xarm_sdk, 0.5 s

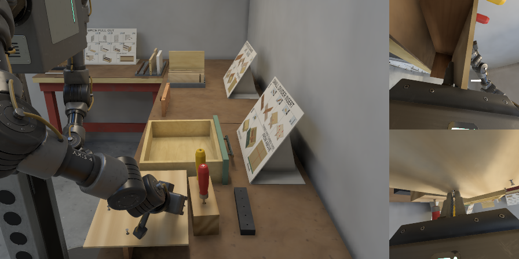R 464 -271 907, 26 71 -65, -94 35 0, 6. L 272 -172 888, 68 -73 0, 0 0 100, 5. Base. Camera 530 -995 1469, -1 91 -42, 100 2 0
right.set_servo_cartesian([464.3, -271.0, 907.2, 179.7, 49.5, -110.5])
right.set_gripper_position(49)
left.set_servo_cartesian([271.6, -172.3, 887.5, 90.0, 0.0, 42.8])
left.set_gripper_position(37)
base.move(0.0, 0.0, 0.0)

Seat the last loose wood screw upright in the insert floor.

right.set_servo_cartesian([463.5, -272.5, 909.5, 180.0, 30.8, -110.8])
right.set_gripper_position(36)
left.set_servo_cartesian([271.7, -172.2, 887.5, 90.0, 0.1, 42.8])
left.set_gripper_position(0)
